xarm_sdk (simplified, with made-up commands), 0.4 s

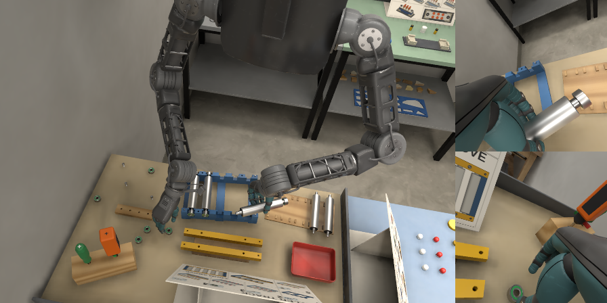R 455 -199 56, 0 0 -100, 95 -31 0, 23, tips 15 21 124, 15 73 125, 7 43 74, -10 40 66. L 338 99 167, 25 14 -96, 78 55 29, 26, tips 15 -27 124, 21 -68 125, 4 -68 125, -13 -68 121. Base. Camera 981 113 1211, -61 -15 -78, -30 95 6
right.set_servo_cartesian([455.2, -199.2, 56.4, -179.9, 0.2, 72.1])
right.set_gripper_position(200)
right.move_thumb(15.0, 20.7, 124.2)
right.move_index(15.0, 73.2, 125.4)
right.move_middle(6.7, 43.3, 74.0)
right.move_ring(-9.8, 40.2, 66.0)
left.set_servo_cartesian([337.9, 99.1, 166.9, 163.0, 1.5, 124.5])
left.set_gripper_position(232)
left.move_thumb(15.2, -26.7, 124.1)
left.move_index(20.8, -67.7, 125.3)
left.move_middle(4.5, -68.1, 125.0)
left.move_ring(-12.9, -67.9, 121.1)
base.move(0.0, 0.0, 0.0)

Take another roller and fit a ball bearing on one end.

right.set_servo_cartesian([454.9, -199.0, 56.4, -179.8, 0.1, 72.1])
right.set_gripper_position(203)
right.move_thumb(15.0, 20.5, 124.2)
right.move_index(15.0, 73.5, 125.4)
right.move_middle(6.7, 43.3, 73.7)
right.move_ring(-9.8, 40.2, 66.1)
left.set_servo_cartesian([337.7, 101.0, 166.5, 163.0, 2.0, 92.1])
left.set_gripper_position(99)
left.move_thumb(16.0, -47.8, 117.8)
left.move_index(20.4, -53.8, 121.3)
left.move_middle(4.0, -62.3, 123.2)
left.move_ring(-12.2, -65.2, 120.8)
